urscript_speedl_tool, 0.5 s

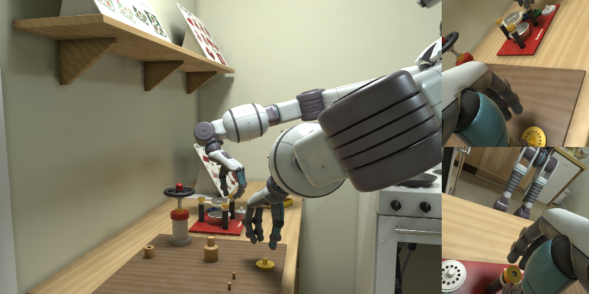R 40 341 1369, 0 100 0, 79 0 -62, 32, tips 22 32 153, 33 84 155, 9 84 154. L 118 370 962, -1 100 -1, 59 0 -81, 40, tips 21 -28 153, 34 -88 154, 9 -88 154. Base. Camera 457, 0 12 99, 100 1 0

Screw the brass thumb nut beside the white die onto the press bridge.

speedl(in_tool([0.000, 0.000, 0.000, 0.00, 0.00, 0.00]), a=5) # right
rq_move(211) # right
set_thumb([0.000, 0.010, 0.001]) # right
set_index([0.000, -0.016, 0.000]) # right
set_middle([0.000, -0.012, 0.002]) # right
speedl(in_tool([0.000, 0.000, 0.000, 0.00, 0.00, 0.00]), a=5) # left
rq_move(170) # left
set_thumb([0.000, 0.000, 0.000]) # left
set_index([0.000, 0.000, 0.000]) # left
set_middle([0.000, 0.000, 0.000]) # left
set_base([0.000, 0.000, 0.000])
